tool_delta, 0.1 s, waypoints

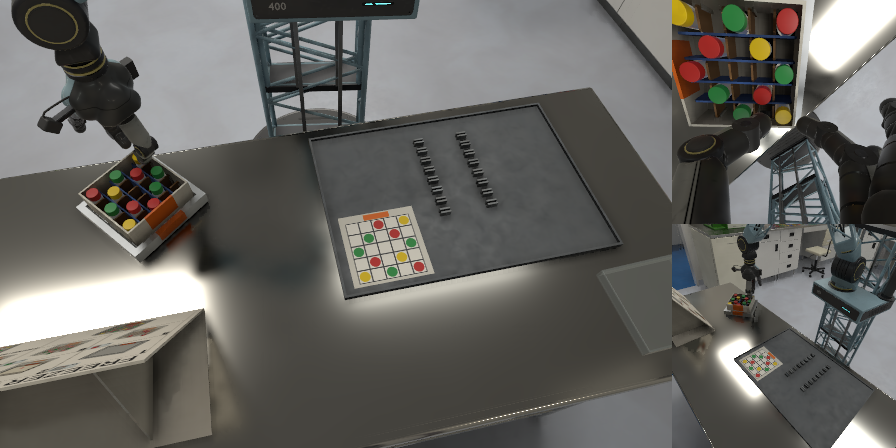R -365 618 527, -3 100 2, -79 -4 61, 28, tips 0 -27 176, 30 108 169, 0 25 178, -30 110 168. Camera 1583, 0 86 51, 100 0 0

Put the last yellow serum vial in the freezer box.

R502502459501500499503t500498500i500515489m500501500r500513489
